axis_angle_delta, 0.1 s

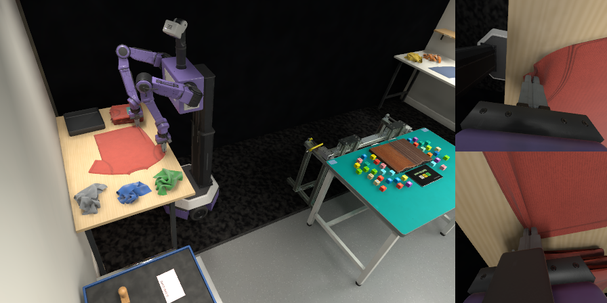R 336 -196 819, 0 1 -100, 100 0 0, 3. L 246 154 826, 0 0 -100, 100 0 0, 4. Base. Camera 688 1729 2219, -39 -65 -65, -89 46 8

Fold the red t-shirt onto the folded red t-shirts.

right position: 0.2 0.0 0.9; rotation: -0.90 0.44 0.00 0.5; gripper: 0.3
left position: 1.3 -0.1 2.2; rotation: 0.28 0.53 -0.80 0.7; gripper: 0.2
